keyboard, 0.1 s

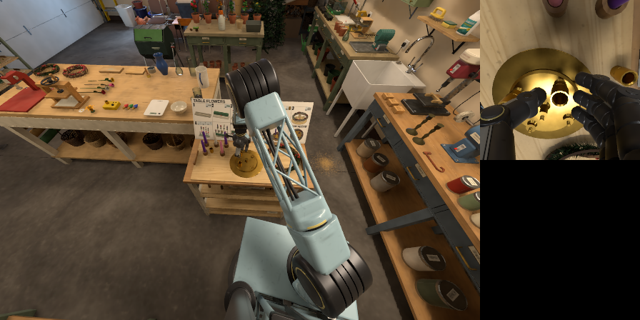R 4 882 668, 0 100 0, 32 -1 95, 40, tips 0 -33 176, 30 30 178, 0 31 178, -30 31 178. Camera 965, 0 83 56, 100 0 0

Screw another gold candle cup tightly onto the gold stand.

> q11
